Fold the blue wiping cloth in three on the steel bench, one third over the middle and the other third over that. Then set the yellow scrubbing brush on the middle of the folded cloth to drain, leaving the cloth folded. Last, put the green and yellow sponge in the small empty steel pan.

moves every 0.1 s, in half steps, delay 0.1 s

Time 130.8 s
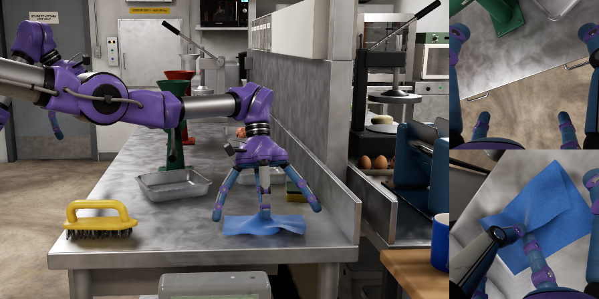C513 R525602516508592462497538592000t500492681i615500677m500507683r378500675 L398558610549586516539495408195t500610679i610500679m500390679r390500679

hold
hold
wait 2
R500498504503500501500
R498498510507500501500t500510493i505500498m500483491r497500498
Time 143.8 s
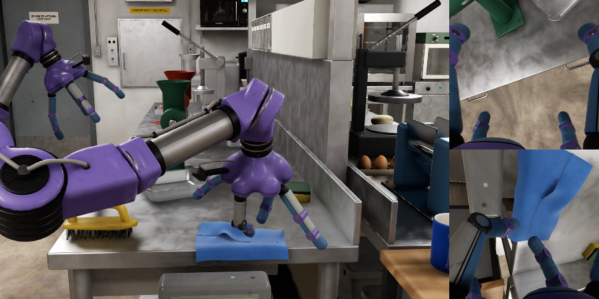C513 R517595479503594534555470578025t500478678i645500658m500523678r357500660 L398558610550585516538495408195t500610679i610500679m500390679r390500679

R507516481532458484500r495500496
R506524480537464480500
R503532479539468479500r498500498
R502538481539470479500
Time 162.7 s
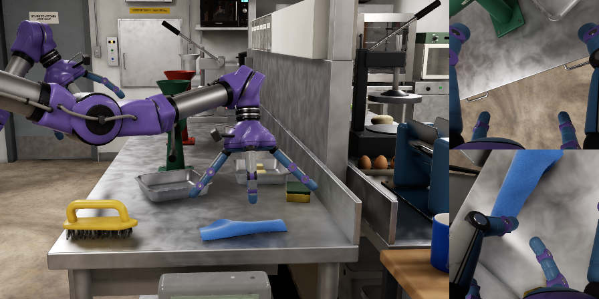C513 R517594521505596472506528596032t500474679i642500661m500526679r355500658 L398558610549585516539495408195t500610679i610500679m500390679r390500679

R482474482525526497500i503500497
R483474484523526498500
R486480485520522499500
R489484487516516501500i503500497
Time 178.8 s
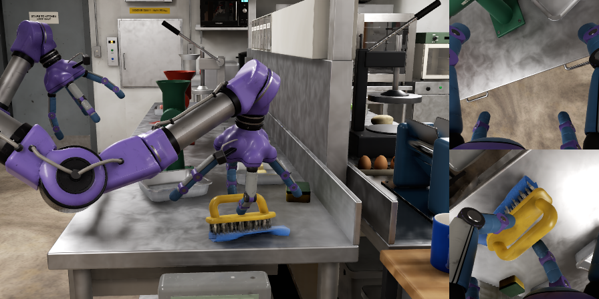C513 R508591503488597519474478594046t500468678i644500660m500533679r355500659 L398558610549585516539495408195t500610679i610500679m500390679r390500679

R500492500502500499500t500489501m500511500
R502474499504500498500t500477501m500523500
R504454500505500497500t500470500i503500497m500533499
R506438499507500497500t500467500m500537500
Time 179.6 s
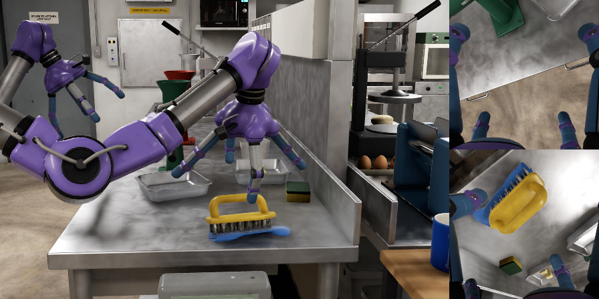C513 R510575505491596525473474593158t500411679i643500660m500589680r354500658 L398558610549585516539495408195t500610679i610500679m500390679r390500679

R511490532492492470500t500492499
R514498540491492467500
R519500549488492466500t500500499
R521502552488492466500t500502500
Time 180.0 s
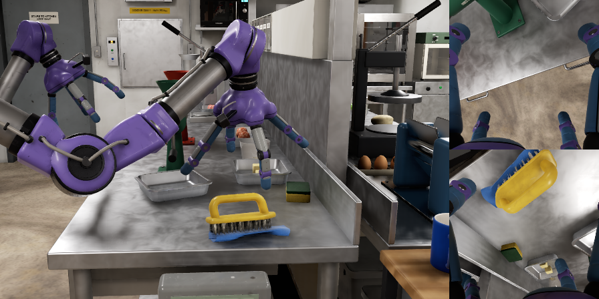C513 R514571513508598520464484592181t500398679i643500660m500600679r354500658 L398558610549586516539495408195t500610679i610500679m500390679r390500679

R519502553489490468500
R521502554490490465500
R521502554490490465500
R521504554490490465500
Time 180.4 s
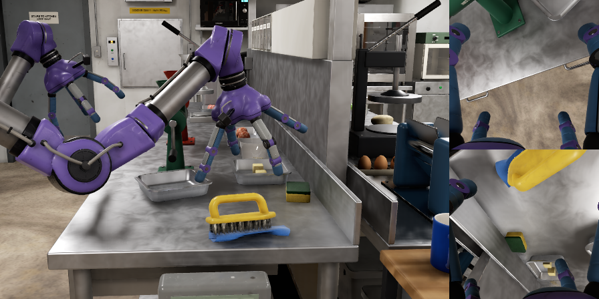C513 R519571524530594513455501590180t500400679i643500660m500600679r354500658 L398558610549586516539495408195t500610679i610500679m500390679r390500679

R521504552490490465500
R521504552490490465500
R521504552490490465500
R521506554490490465500
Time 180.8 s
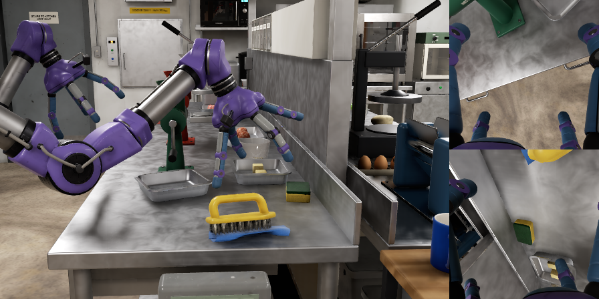C513 R524572534548587510451517586180t500400679i643500660m500600679r354500658 L398558610549586516539495408195t500610679i610500679m500390679r390500679

R521506554492490464500
R522506551492490464500
R522506551492490464500
R521506554492488464500
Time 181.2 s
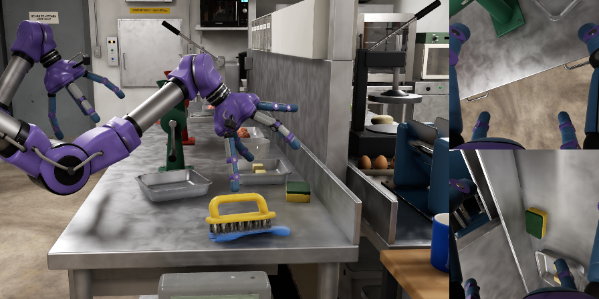C513 R530572546569572508452537579180t500400679i643500660m500600679r354500658 L398558610549586516539495408195t500610679i610500679m500390679r390500679

R521506554490488465500
R524506551492488464500
R523506549493488466500
R522508545493490468500
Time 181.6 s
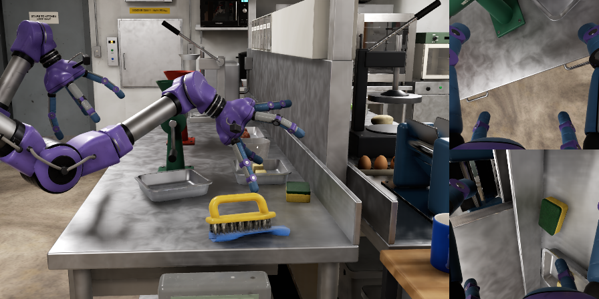C513 R535572556582556509456552573180t500400679i643500660m500600679r354500658 L398558610549586516539495408195t500610679i610500679m500390679r390500679

R516506539494492474500
R511506528496492482500
R508502516498494487500
R503502507
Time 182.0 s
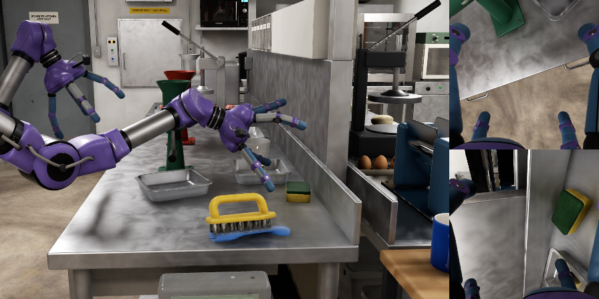C513 R540572566591538513463565566180t500400679i643500660m500600679r354500658 L398558610549586516539495408195t500610679i610500679m500390679r390500679

hold
R500502500
hold
Rt500499500i502500498r501500501
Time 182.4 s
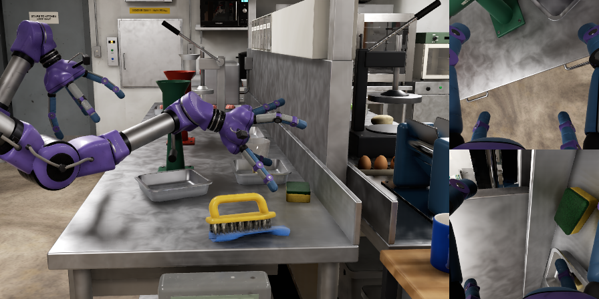C513 R540573567592536514464566566180t500400679i643500660m500600679r354500658 L398558610549585516539495408195t500610679i610500679m500390679r390500679

Rt500497501i495500504m500503501r509500507
Rt500494500i482500512m500506500r521500514
Rt500492500i478500513m500508500r527500516
Ri477500511m500506500r526500513
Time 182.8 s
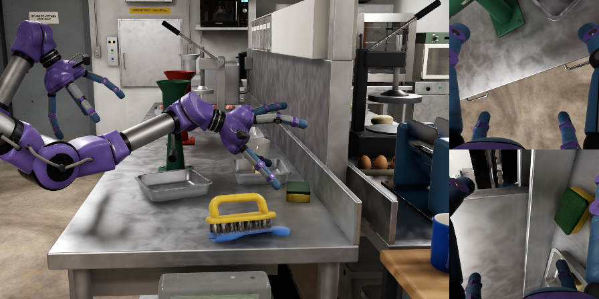C513 R540573567592536514464566566187t500397679i634500667m500603679r364500666 L398558610549585516539495408195t500610679i610500679m500390679r390500679

Rt500496500
Rt500499500i492500502
hold
hold
R512514501t500505500i495500500m500495500r506500500
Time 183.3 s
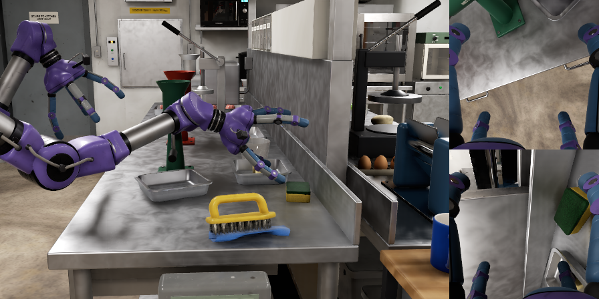C513 R540573567592536514464566566195t500390679i610500679m500610679r390500678 L398558610549585516539495408195t500610679i610500679m500390679r390500679

R525526501500502500500i495500500
R533534500i495500500m500496500r505500500
R533536500499500503500t500503500i495500500m500496500r505500500
R533538500499500503500t500503500i496500500m500496500
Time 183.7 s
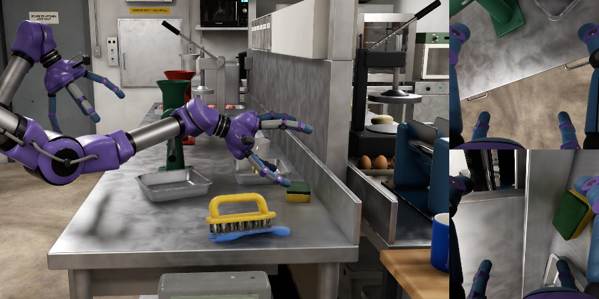C513 R545577567592536513465566566189t500395679i604500679m500604679r396500679 L398558610549585516539495408195t500610679i610500679m500390679r390500679

R535536503t500503500i497500500m500497500
R531536501t500501500i499500500m500501500r501500500
R526532499501502502500t500504502i492500502m500493502r509500502
R518528500t500501500i500500499m500499500r501500500
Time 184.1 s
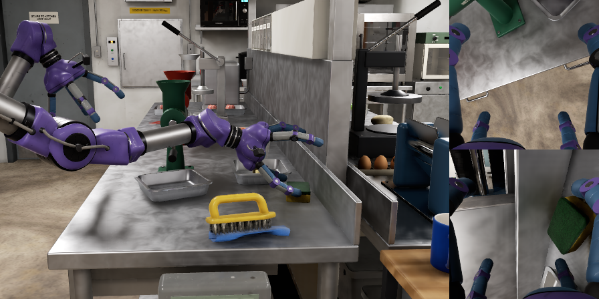C513 R552585567592537513465566566182t500399679i600500679m500601679r400500679 L398558610549585516539495408195t500610679i610500679m500390679r390500679

R513520505t500504500i493500501m500493501r506500501
R506514504t500499499i504500499m500502499r496500499
hold
R500500500
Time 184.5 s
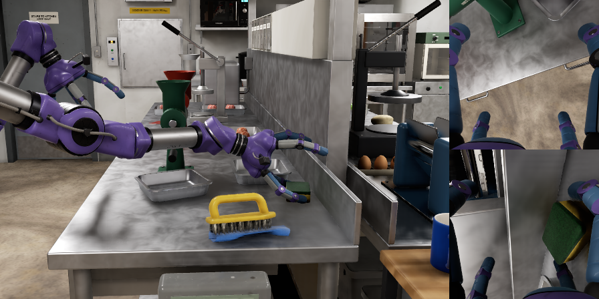C513 R555590567592537512465566567174t500402679i595500680m500596680r405500680 L398558610549586516539495408195t500610679i610500679m500390679r390500679

Rm500502499
Rt500507500i494500500m500496500r506500500
R500502500t500514500i488500500m500489500r512500500
Rt500512500i488500500m500489500r512500500
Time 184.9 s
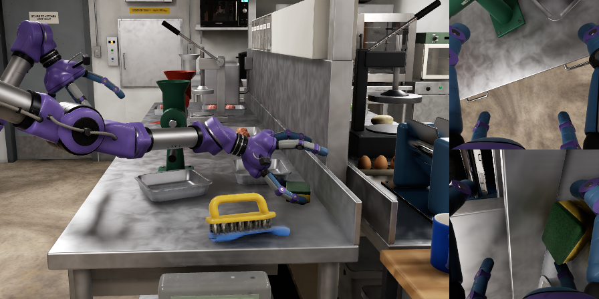C513 R555590567592537512465566567172t500404679i596500679m500597679r405500679 L398558610549585516539495408195t500610679i610500679m500390679r390500679

R500504500t500507500i488500500m500490500r512500500
R497504499t500503500i488500500m500489500r512500500
R497504499t500503500i488500500m500489500r512500500
R498504501t500506500i495500500m500489500r505500500
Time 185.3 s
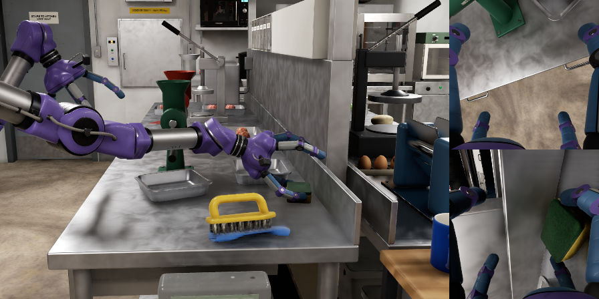C513 R555591567592538512465566567148t500415679i580500679m500582679r420500679 L398558610549585516539495408195t500610679i610500679m500390679r390500679

R500502500t500508500i495500500m500496500r505500500
R498504501t500509500i495501500m501496500
Rt500498500i497501500m501498500r502500500
R500504500t500500499i492501500m501491500r508500500
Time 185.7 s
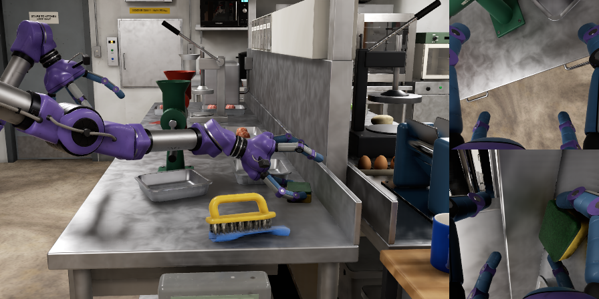C513 R555592567592537512465566567134t500423679i576499679m499577679r426500679 L398558610549585516539495408195t500610679i610500679m500390679r390500679

R500504500t500503500i497501500m501496500r501500500
Ri498501500
R498502501t500501500i499501500r501500500
Rt500503500i493501500m501493500r508500500
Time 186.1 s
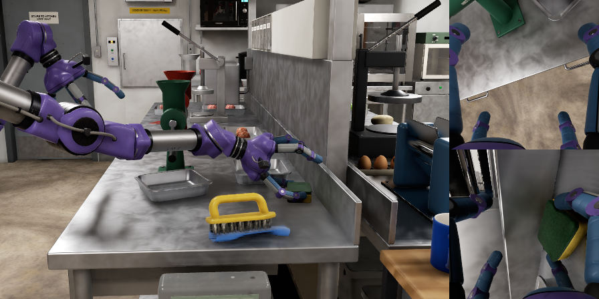C513 R555592567592537512465566567128t500426679i573499679m499574679r429500679 L398558610549585516539495408195t500610679i610500679m500390679r390500679

Rt500500499i500501500m501500500r501500500
Rt500502500i500502500m501500500r496500500
hold
Rm502499500
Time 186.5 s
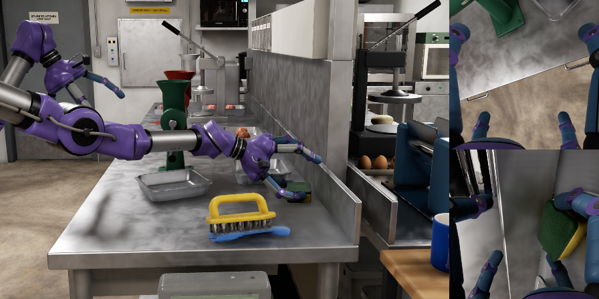C513 R554592567592537512465566567127t500427679i573499679m499574679r430500679 L398558610549585516539495408195t500610679i610500679m500390679r390500679

Rm502499499
Ri499503500m502498499
R499496498t500505500i495502500m502495500r505500500
R492482497m501495500
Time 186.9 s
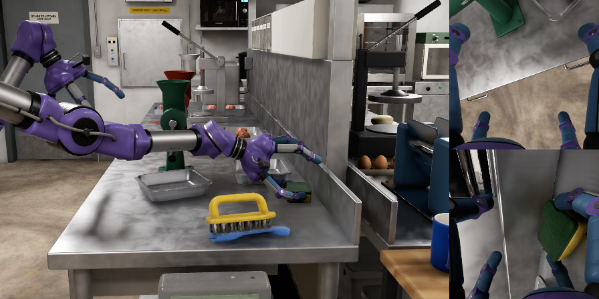C513 R554592567592537512465566567126t500428679i573499679m499574678r428500679 L398558610549585516539495408195t500610679i610500679m500390679r390500679

R481466498t500505500i495501500m501495500r505500500
R472454498t500502500i495501500m501495500
R468448498i499501500m501499500
R459448497t500504499i494501499m501494499r506500499
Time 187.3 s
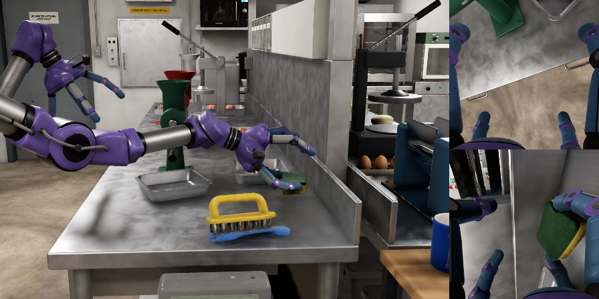C513 R551586567592538512464565567118t500433679i571499679m499571679r433500679 L398558610549585516539495408195t500610679i610500679m500390679r390500679

R450454497499498498500t500501500i496501500m501496500r501500500
R453470498498484501500t500503500i495501500m501495500r504500500
R459486497496470502500t500498500r497500500
R455494499496464502500t500498500i496502499m502496500
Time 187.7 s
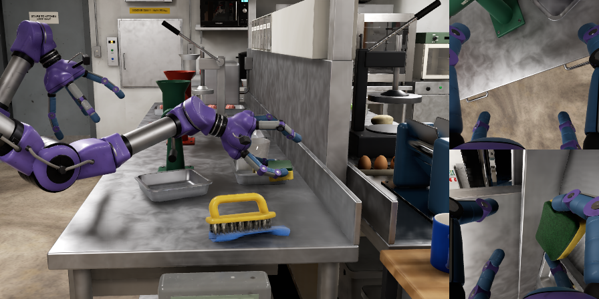C513 R540576567590539519458566563114t500436679i569498679m498569679r436500679 L398558610549585516539495408195t500610679i610500679m500390679r390500679

R444496503496462502500
R437496503496462502500i496503499m503496500r499500500
R436498502496462502500i496503500
R437500503499462503500i496503500m503496500
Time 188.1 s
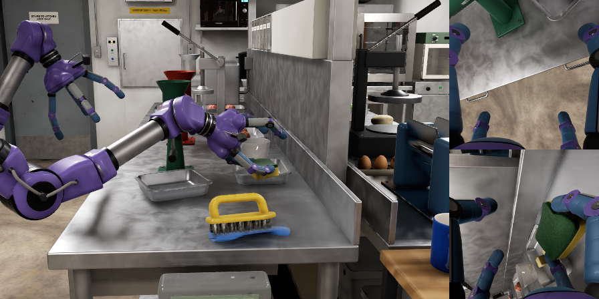C513 R527576568581541541442567547115t500434679i568499678m499568679r433500679 L398558610549585516538495408195t500610679i610500679m500390679r390500679

R437500503499462503500i496503500
R437498503497462504500i496503500m503496500
R437498503497462504500i496503500
R438498505497460504500i496503500m503496500
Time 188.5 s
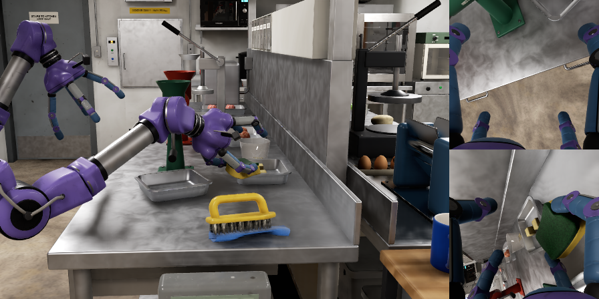C513 R513575569567543561431567529114t500433679i567499679m500567679r433500679 L398558610549585516538495408195t500610679i610500679m500390679r390500679

R439500502497460504500
R440498504497462504500m502496500
R438500505495462504500m502496500
R438500505495460504500i497503500
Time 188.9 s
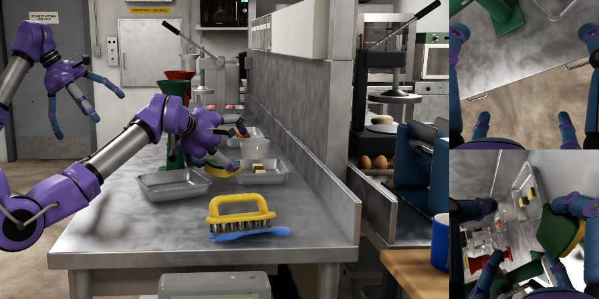C513 R498575571547546575425566507114t500433679i567500679m500567679r433500679 L398558610549585516539495408195t500610679i610500679m500390679r390500679

R440500504495460504500
R440500504498460505500
R440500504498462505500
R440500504495462504500
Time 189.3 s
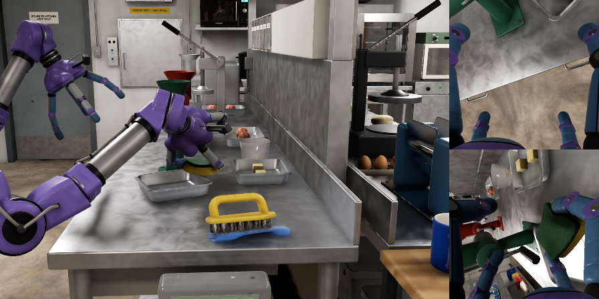C513 R486574572527548583425564487113t500433679i567500679m500566679r433500679 L398558610549585516539495408195t500610679i610500679m500390679r390500679

R439498507495460504500
R444498507495462504500
R449500504495466504500
R460500504497474504500i496502499
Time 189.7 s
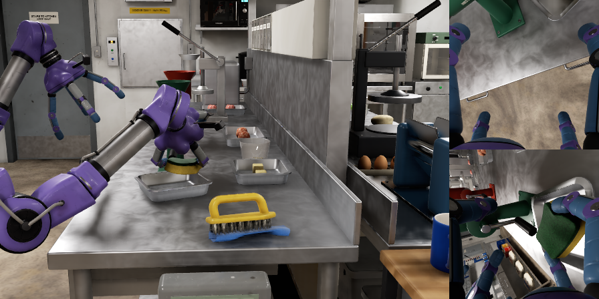C513 R470574573500551586431562463113t500433679i567500679m500566679r433500679 L398558610549586516539495408195t500610679i610500679m500390679r390500679

R473500504499480503500
R486502502
R496502502499496503500m501497499
hold
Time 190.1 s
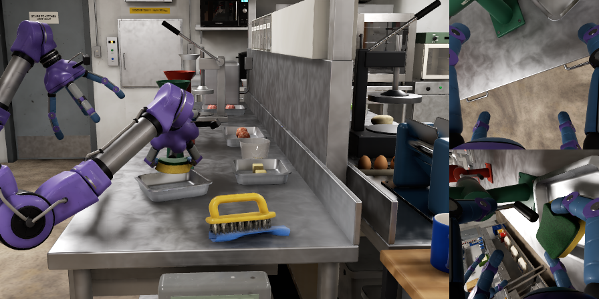C513 R464574574490552585435561455113t500433679i566500679m500566679r433500679 L398558610549586516539495408195t500610679i610500679m500390679r390500679

hold
hold
hold
R500514509m502497500
R501526520i497501500
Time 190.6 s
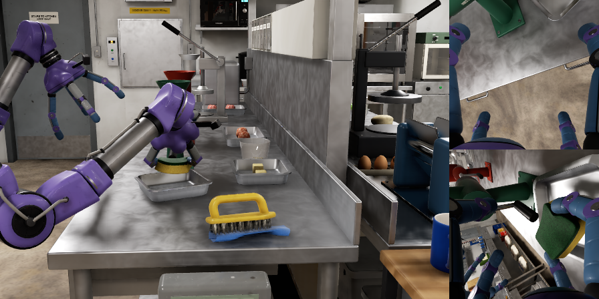C513 R464574574489552585435561454113t500433679i566500679m499566679r433500679 L398558610549585516539495408195t500610679i610500679m500390679r390500679

R499534525497500499500
R500534527m503497500
R500534527i497502500
R501534526
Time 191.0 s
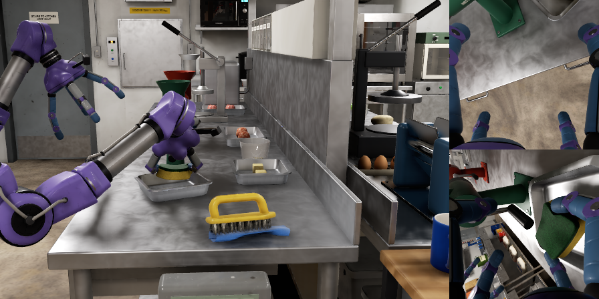C513 R464580579489553584435560453113t500433679i567500679m500567679r433500679 L398558610549586516539495408195t500610679i610500679m500390679r390500679

R500532522
R497528521m502497500
R498526519
R498522519498500501500
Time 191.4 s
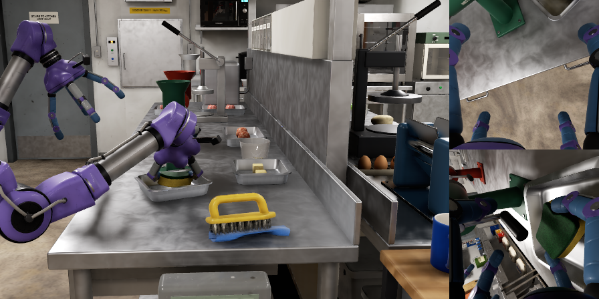C513 R464587584489553584435560453114t500433679i567500679m500567679r433500679 L398558610549586516539495408195t500610679i610500679m500390679r390500679

R498520519i497503500
R497518517
R498518514
R500516513m502496500
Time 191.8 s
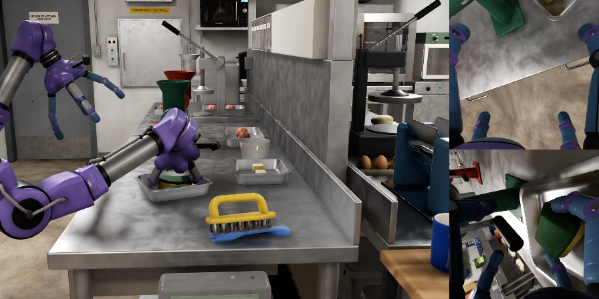C513 R464591588488553584435559453114t500433679i567500679m500567679r433500679 L398558610549586516539495408195t500610679i610500679m500390679r390500679

R498512510
hold
hold
R500502500
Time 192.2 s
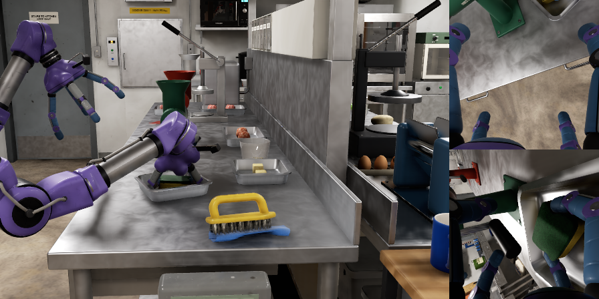C513 R464594590488554584435560453113t500433679i567499679m499567679r433500679 L398558610549585516539495408195t500610679i610500679m500390679r390500679

Rt500494500i503504500m503503500r494500500
Rt500482500i518504500m504517500r482500500
Rt500481500i524505499m504523499r481500500
Ri523504499m503522499r486500500
Ri516502498m501516498
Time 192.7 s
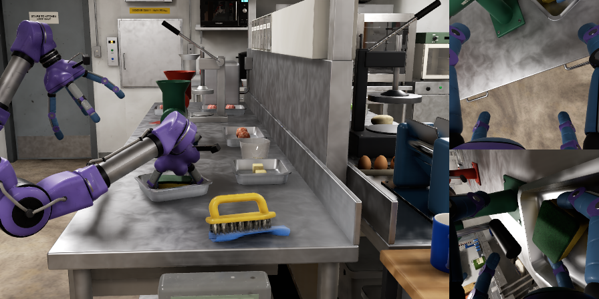C513 R464594590488554584435560453143t500418679i581502679m501581679r419500679 L398558610549585516539495408195t500610679i610500679m500390679r390500679

hold
Ri512501498m501510498
hold
hold
Ri509502498m502507499
